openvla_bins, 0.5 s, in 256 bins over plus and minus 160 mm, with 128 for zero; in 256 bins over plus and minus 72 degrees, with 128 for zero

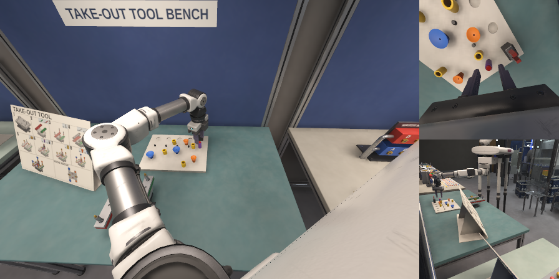R -52 -6 792, 0 71 70, 47 -62 63, 40. Base. Camera 628, 0 -72 -70

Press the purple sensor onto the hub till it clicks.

129 152 149 128 128 128 93 128 128 128
